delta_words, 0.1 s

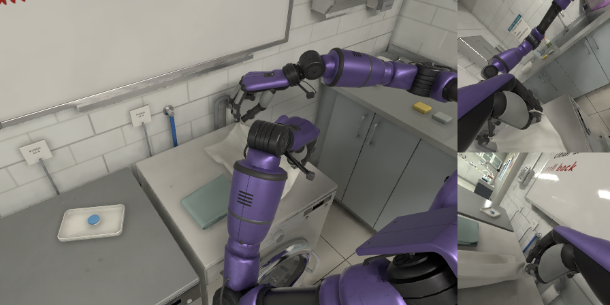R 61 760 1064, -38 92 -2, -92 -38 2, 0, tips 30 73 215, 42 99 219, 10 97 217, -17 75 98, -38 73 89. L 246 756 796, 10 96 27, -62 27 -74, 0, tips 25 -70 218, 43 -90 220, 11 -91 220, -18 -75 98, -39 -74 89. Camera 898, 1 67 74, 100 -1 0

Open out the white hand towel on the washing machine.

R right 6 down 4 away 4 tipright 1t500527489i497484494m500488494r500500499l501499501 L right 5 down 6 away 4 tipnear 1t505462485i495517493m499519490r500499500l501500500
